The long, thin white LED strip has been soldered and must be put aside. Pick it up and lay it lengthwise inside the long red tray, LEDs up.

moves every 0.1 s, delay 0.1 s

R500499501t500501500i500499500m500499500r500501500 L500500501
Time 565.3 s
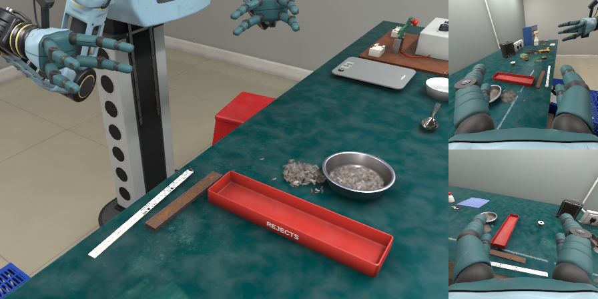C533 R454566412590512458459487410112t519434631i519566631m481566631r481434631e409607495 L526570489479507402403514522112t519566631i519434631m481434631r481566631e537598613

R500501500503500500500t500512500i500488500m500488500r500512500
R501503500507500500500
R502505499512501500500t500511500i500489500m500489500r500511500 L499499501
R504507498517501500500t500510499i500490499m500490499r500510499
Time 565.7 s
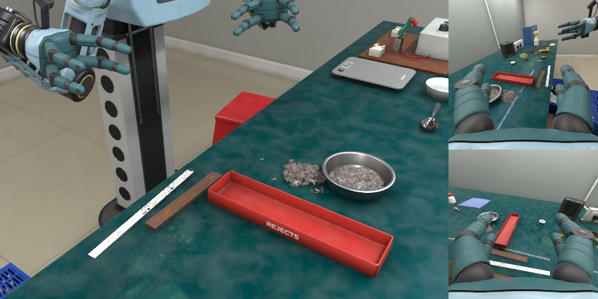C533 R455567412590515458459493409092t519446631i519555632m481555632r481445632e408607494 L526570489479507402403514522112t519566631i519434631m481434631r481566631e537598613

R505509498520502501500t500511500i500490500m500490500r500510500
R505511498521502501500t500511500i500489500m500489500r500511500
R505511498521503502500t500512500i500489500m500489500r500511500
R505511498522504502500t500512500i500489500m500489500r500511500
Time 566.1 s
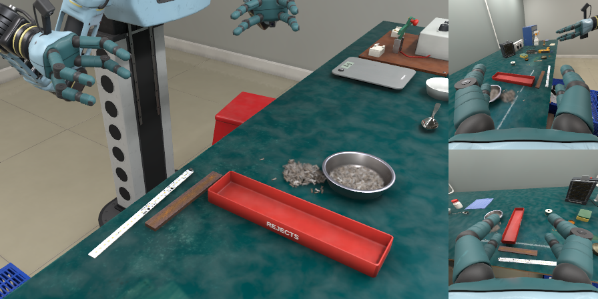C533 R456571411588526461457515411068t519459631i519543631m481543631r481457631e404605491 L526570489479507402403514522112t519566631i519434631m481434631r481566631e536598613

R505511497522504503500t500512500i500489500m500489500r500511500
R505512497521505503500t500512500i500489500m500489500r500511500
R505512498521505503500t500512500i500488500m500488500r500512500
R505512498520506503500t500511500i500488500m500488500r500512500
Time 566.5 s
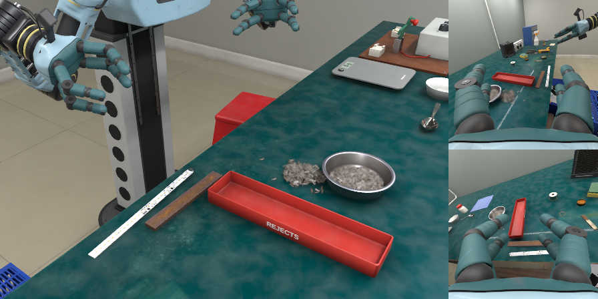C533 R458575409585538465451535420040t519474631i519531632m481531632r481469632e400602487 L526570489479507402403514522112t519566631i519434631m481434631r481566631e536598613

R505512499520507504500t500506500i500488500m500488500r500511500
R505512498520508505500t500503500i500494500m500494500r500506500
R505512499520508505500t500502499i500497499m500497499r500503499
R505513499519508505500t500501500i500498500m500498500r500503500
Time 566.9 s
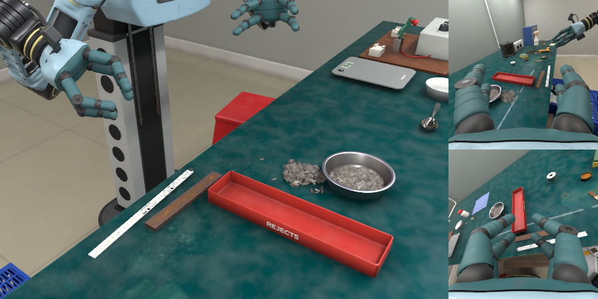C533 R460580409580551469443550435024t519481631i519521631m481521631r481479631e397599483 L526570489479507402403514522112t519566631i519434631m481434631r481566631e536598613

R505513499519509506500
R505513499519510507500
R505513499518511507500i500499500m500499500
R504513499517511508500
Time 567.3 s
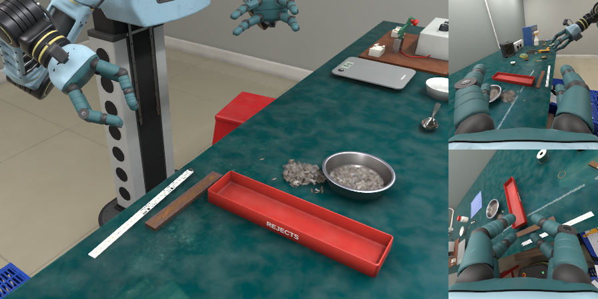C533 R462585408573563473433558454022t519481631i519519631m481519631r481481631e394596478 L526570489479507402403514522112t519566631i519434631m481434631r481566631e536598612

R505513500517511508500
R505513500516512509500e499492481
R505514500515513510500
R504514500514513510500
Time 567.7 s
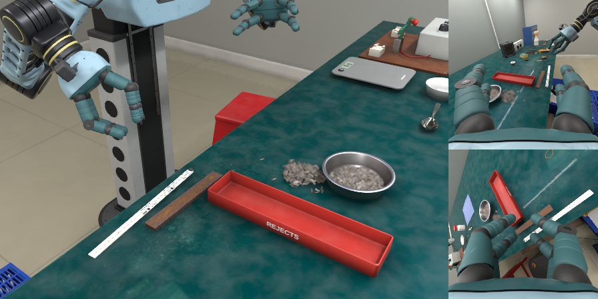C533 R463591407562575477422557476022t519481631i519519631m481519631r481481631e393594472 L526570489479507402403514522112t519566631i519434631m481434631r481566631e536598612

R504513500513514511500
R504513501511514512500
R504513501510514513500
R505513502509514514500
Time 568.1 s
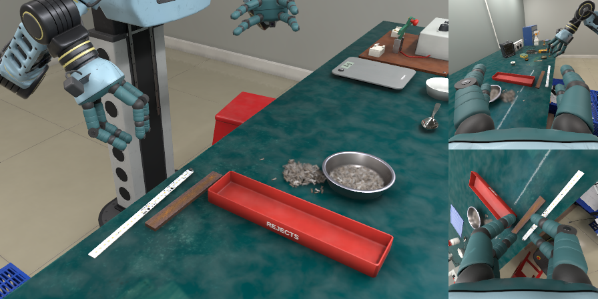C533 R465596407547586479412548497022t519481631i519519631m481519631r481481631e393590465 L526570489479507402403514522112t519566631i519434631m481434631r481566631e536598612

R505513502507514515500
R505513502505514516500
R505512502502513517500
R505512503500512517500e500470472
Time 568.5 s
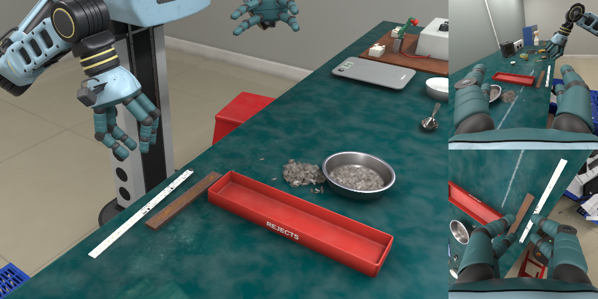C533 R466601407527594479406530515022t519481631i519519631m481519631r481481631e394584456 L526570489479507402403514522112t519566631i519434631m481434631r481566631e536598612

R505511503498511518500e501464469
R505511503496510519500e503456466
R506511503494509519500e508450464
R506512503492509517500e513446465
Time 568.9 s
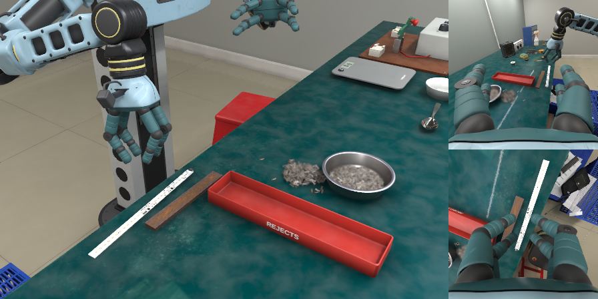C533 R467605408503596474404510526022t519481631i519519631m481519631r481481631e395570445 L526570489479507402403514522112t519566631i519434631m481434631r481566631e536598613

R505513504491512514500e517453470
R501514503490515511500
R500514503490517508500
R500515504490518506500e521525497
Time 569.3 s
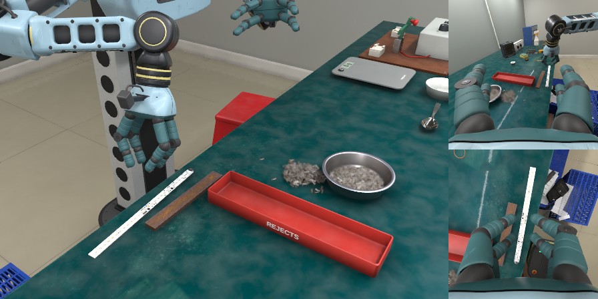C533 R468610408483592464409499542022t519481631i519519631m481519631r481481631e401560437 L526570489479507402403514522112t519566631i519434631m481434631r481566631e536598613

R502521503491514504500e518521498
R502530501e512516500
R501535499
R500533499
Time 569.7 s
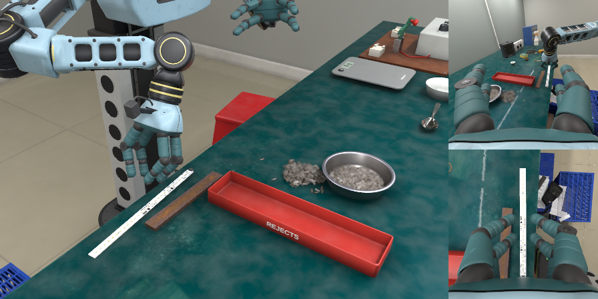C533 R468619408475588460415500553022t519481631i519519631m481519631r481481631e406567437 L526570489479507402403514522112t519566631i519434631m481434631r481566631e536598613

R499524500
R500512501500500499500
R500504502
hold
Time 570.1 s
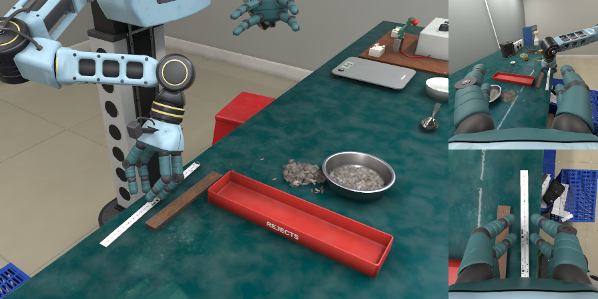C533 R468625408475588460415500553022t519481631i519519631m481519631r481481631e406569438 L526570489479507402403514522112t519566631i519434631m481434631r481566631e536598613

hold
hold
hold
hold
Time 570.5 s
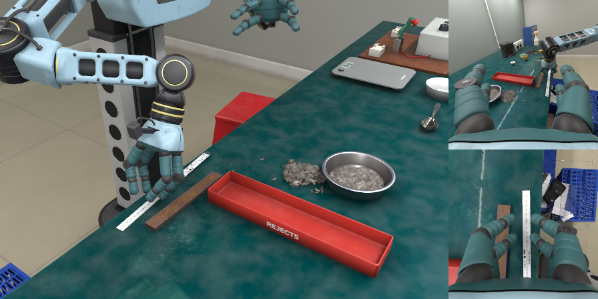C533 R468625408475588460415500553022t519481631i519519631m481519631r481481631e406569438 L526570489479507402403514522112t519566631i519434631m481434631r481566631e536598612

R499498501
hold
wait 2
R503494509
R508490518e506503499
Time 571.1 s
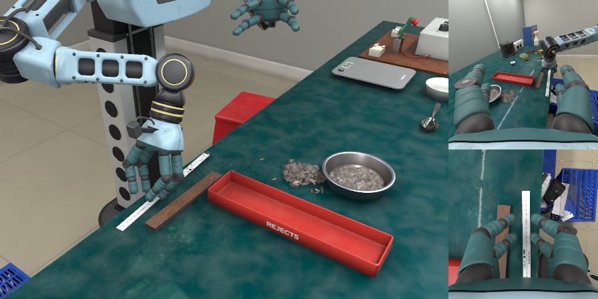C533 R468625408475588460415500553022t519481631i519519631m481519631r481481631e406569438 L526570489479507402403514522112t519566631i519434631m481434631r481566631e536598612

R514491531e512505497
R518496539501499500500e517507496
R517503536e518508496
R513507527e515506497
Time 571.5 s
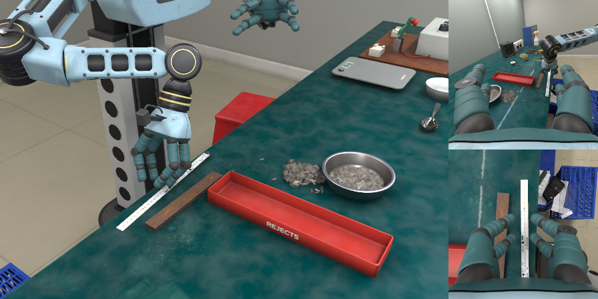C533 R473623418476588460415500552022t519481631i519519631m481519631r481481631e411571437 L526570489479507402403514522112t519566631i519434631m481434631r481566631e536598613

R508507516501500499500
hold
hold
hold
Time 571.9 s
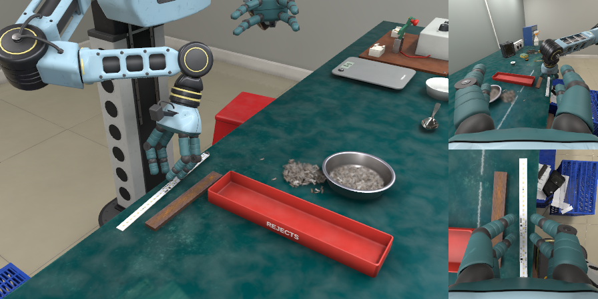C533 R476625423476589460415500552022t519481631i519519631m481519631r481481631e413572436 L526570489479507402403514522112t519566631i519434631m481434631r481566631e536598613

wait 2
R499501501
R499502501
R499503501
R500504501
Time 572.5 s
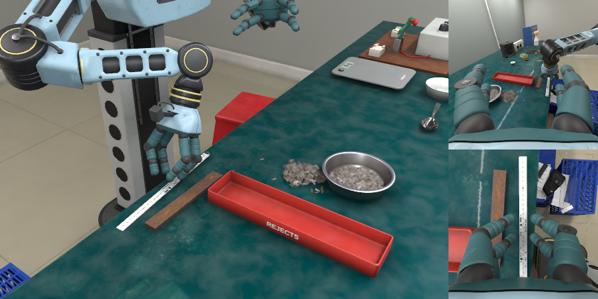C533 R476626423476589461415500552022t519481631i519519631m481519631r481481631e413572436 L526570489479507402403514522112t519566631i519434631m481434631r481566631e536598613

R500505501
R500505501
R499505501
R499505501
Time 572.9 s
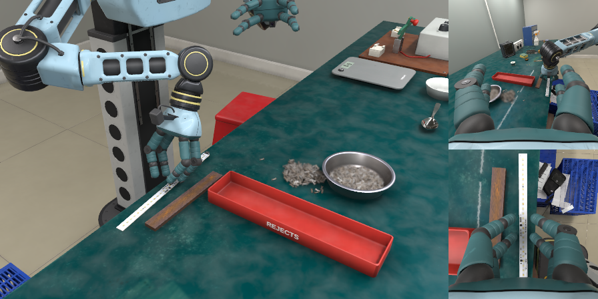C533 R476628423476589461415500552022t519481631i519519631m481519631r481481631e413572437 L526570489479507402403514522112t519566631i519434631m481434631r481566631e536598613

R499505501
R500505501
R500505501
R500505501
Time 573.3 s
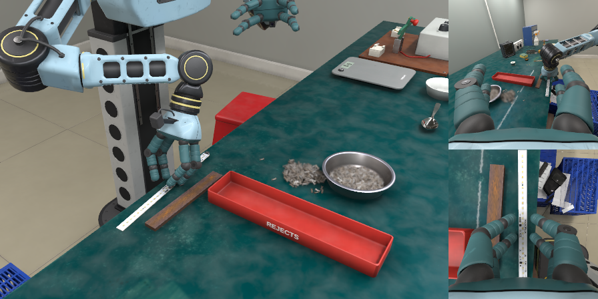C533 R476629423476589461415500552022t519481631i519519631m481519631r481481631e413573437 L526570489479507402403514522112t519566631i519434631m481434631r481566631e536598613

R500499501
Rr500499500
hold
hold
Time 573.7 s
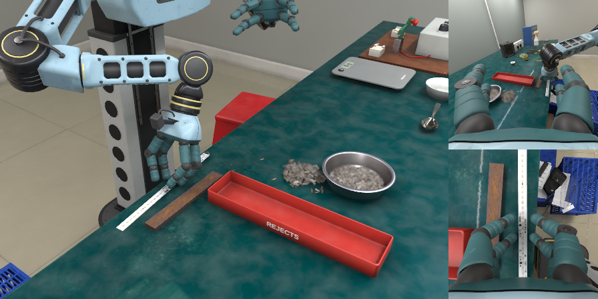C533 R476629424476589461415500552022t519481631i519519631m481519631r481481631e413573437 L526570489479507402403514522112t519566631i519434631m481434631r481566631e536598613

hold
hold
Rt500506500i500494500m500495500r500506500
hold
Rt500506500i500494500m500494500
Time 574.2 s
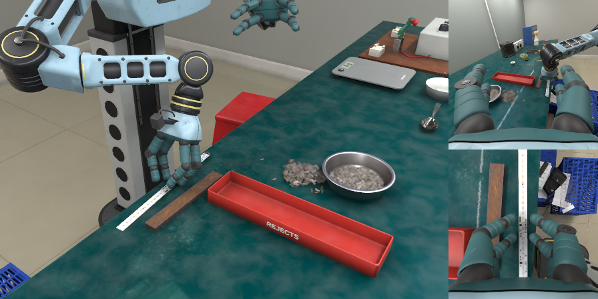C533 R476629424476589461415500552014t519485631i519516631m481516631r481484631e413573437 L526570489479507402403514522112t519566631i519434631m481434631r481566631e536598613

Rt500506500i500494500m500494500r500506500
Rt500506500i500494500m500494500r500506500
Rt500506500i500494500m500494500r500506500
Rt500506500i500494500m500500499r500501500
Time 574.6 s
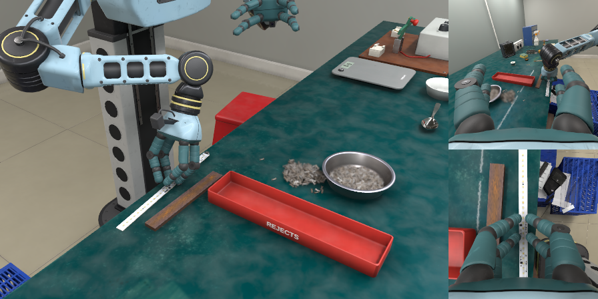C533 R476629424476589461415500552001t519492631i519509631m481511632r481489632e413573437 L526570489479507402403514522112t519566631i519434631m481434631r481566631e536598613

R499500501t500503499i500495498m500494498r500506498
R499501501t500507497i500489495m500487495r500514495
Rt500504498i500493497m500491498r500510497
Ri500495498m500495499r500506498
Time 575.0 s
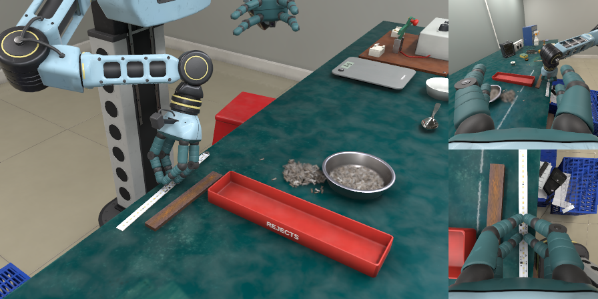C533 R476629424476589461415500552000t519494631i519507631m481507631r481492631e413573437 L526570489479507402403514522112t519566631i519434631m481434631r481566631e536598613

hold
Rt500503499
hold
Rm500499499r500502499
Rm500491496r500509496
hold
Rm500491496
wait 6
R500494501
R500487500e502493496
R503475498e505488493
R508469497e509486491
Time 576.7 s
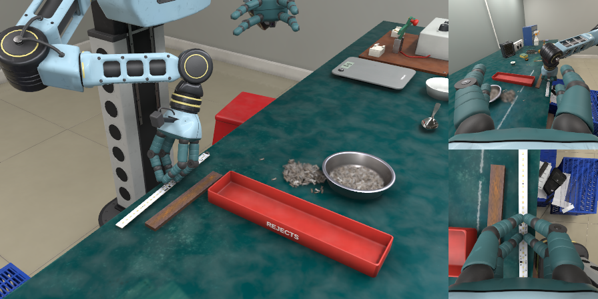C533 R476627423476589461415500552000t519494631i519507631m481507631r481492631e413571436 L526570489479507402403514522112t519566631i519434631m481434631r481566631e536598612

R518467491500495500500e516489491
R528471486500489501500e521495492
R533478483500483500500
R532484484500479500500
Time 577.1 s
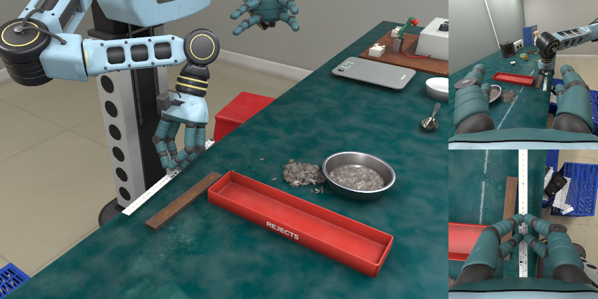C533 R482617420479589459411500546000t519494631i519507631m481507631r481492631e419568433 L526570489479507402403514522112t519566631i519434631m481434631r481566631e536598613

R529490486500477500500
R527492487499476500500
R526494488499476499500
R525495488499476499500
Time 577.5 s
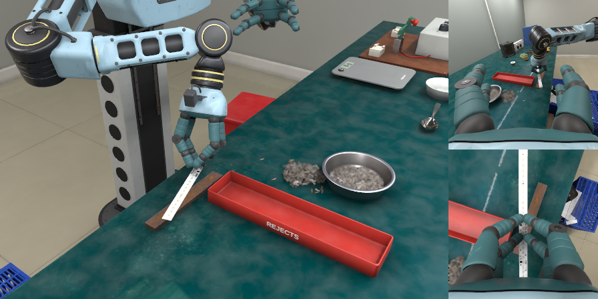C533 R493613415490589456402499521000t519494631i519507631m481507631r481492631e423568432 L526570489479507402403514522112t519566631i519434631m481434631r481566631e536598613

R524496489500475499500
R524497489500475499500
R523498489500475499500
R523498489500476499500
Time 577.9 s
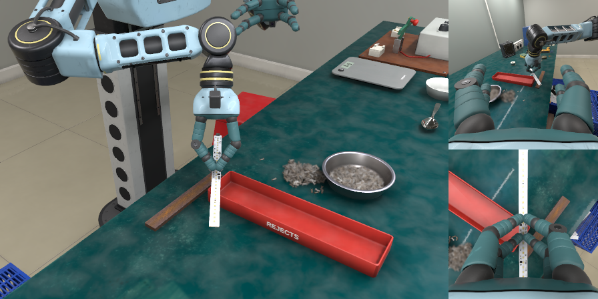C533 R502612410503589455400499493000t519494631i519507631m481507631r481492631e424567432 L526570489479507402403514522112t519566631i519434631m481434631r481566631e536598613

R523499490499476499500
R524499490499476499500
R524499490499475499500
R524500490500475500500
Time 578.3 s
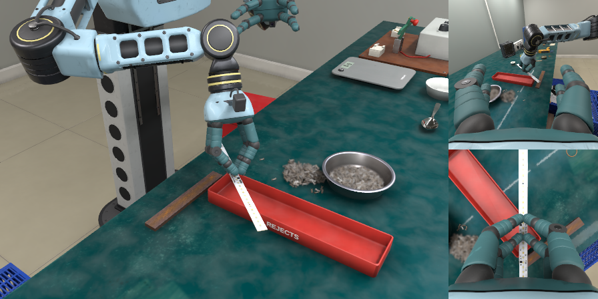C533 R510612406515589457406499465000t519494631i519507631m481507631r481492631e426566431 L526570489479507402403514522112t519566631i519434631m481434631r481566631e536598613

R524500490500475500500
R525501489500476499500
R526502489500476499500
R527503488500476499500
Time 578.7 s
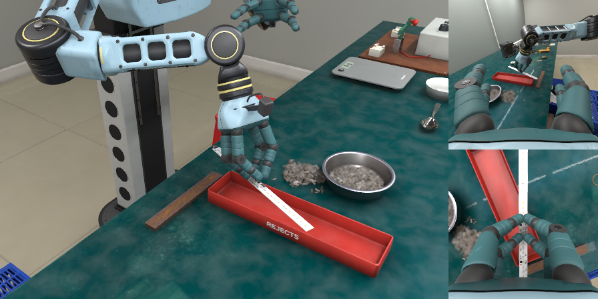C533 R519612403526589464420499440000t519494631i519507631m481507631r481492631e429566431 L526570489479507402403514522112t519566631i519434631m481434631r481566631e536598613

R527505488499478499500
R526507489499480499500
R523511490499486499500
R519513491500491499500
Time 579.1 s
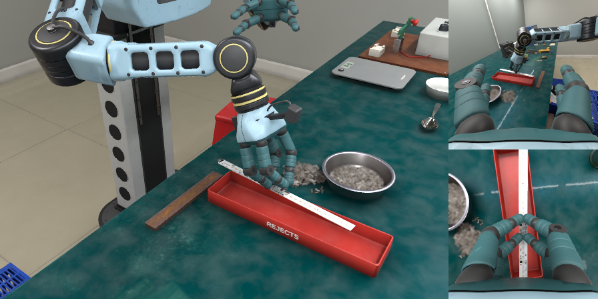C533 R528614399534589472437499422000t519494631i519507631m481507631r481492631e436567431 L526570489479507402403514522112t519566631i519434631m481434631r481566631e536598613

R512511495
hold
hold
hold
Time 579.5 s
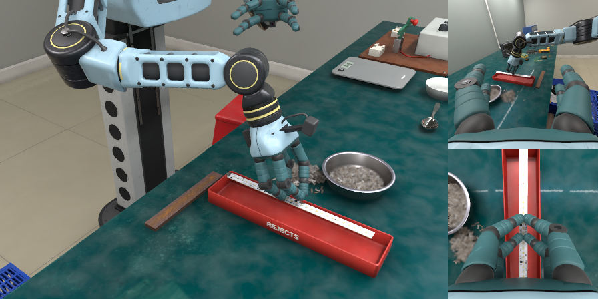C533 R533617397536589474442500419000t519494631i519507631m481507631r481492631e439569432 L526570489479507402403514522112t519566631i519434631m481434631r481566631e536598613

hold
hold
R500506501500499500500
R500513502500498501500
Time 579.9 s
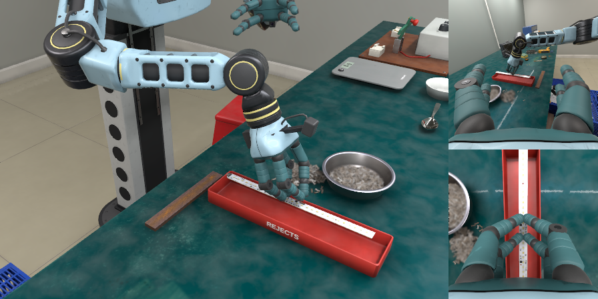C533 R533618397537589474442500419000t519494631i519507631m481507631r481492631e439569432 L526570489479507402403514522112t519566631i519434631m481434631r481566631e536598613

R500519502
R500521501
R499519501
R499516501
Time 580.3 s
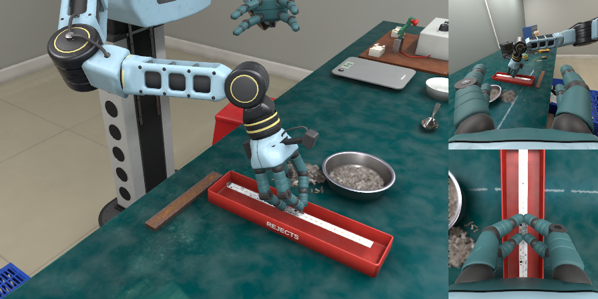C533 R533625397536590475443500418000t519494631i519507631m481507631r481492631e440571433 L526570489479507402403514522112t519566631i519434631m481434631r481566631e536598613

R499511502
R500508501
hold
hold
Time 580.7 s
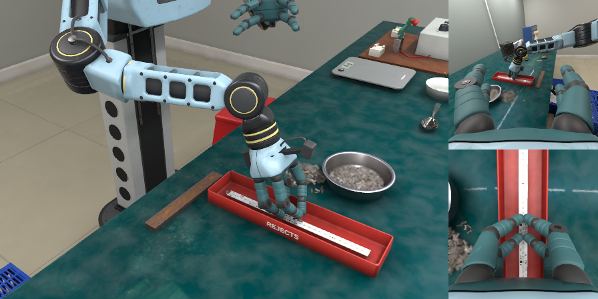C533 R533628397536590475443500418000t519494631i519507631m481507631r481492631e440572433 L526570489479507402403514522112t519566631i519434631m481434631r481566631e536598613

hold
R499500501t500502499i500496498m500493497r500507497
Rt500501500i500499500m500498499r500502499
R499498501t500499500i500501500m500501500r500499500
R500495501t500497500i500503500m500504500r500496500
R500488501t500495500i500505500m500506500r500494500
R500480501t500493500i500506500r500494500
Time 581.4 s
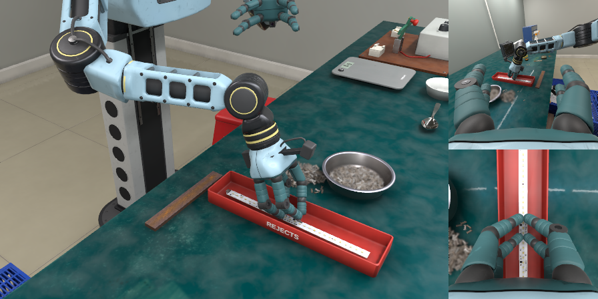C533 R533628397536590475443500418000t519492631i519509631m481509631r481491631e440572433 L526570489479507402403514522112t519566631i519434631m481434631r481566631e536598613

R499470501
R499465501m500502500
R499472501
hold
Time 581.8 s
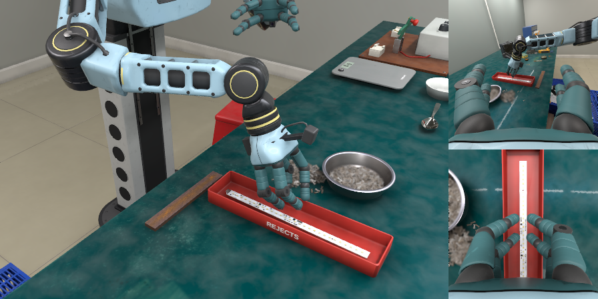C533 R533618397537589474443500418012t519486632i519514632m481513631r481486631e439568432 L526570489479507402403514522112t519566631i519434631m481434631r481566631e536598613

hold
hold
hold
R494480505t500495499i500505499m500506500r500495500
